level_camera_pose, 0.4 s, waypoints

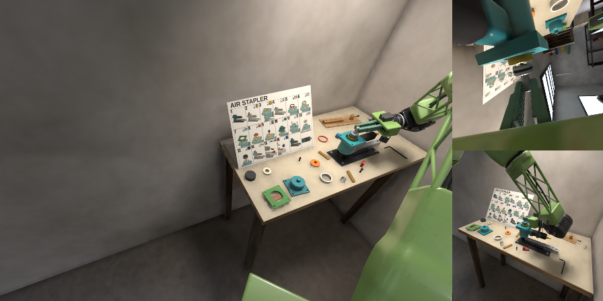R 545 518 648, -98 20 -6, 6 0 -100, 13. Base. Head 23 45. Camera 692, 0 71 71, 100 0 0
R636630412402520494506500400013 B500500500 E500500

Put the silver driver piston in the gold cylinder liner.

R636631412402520494506500400000
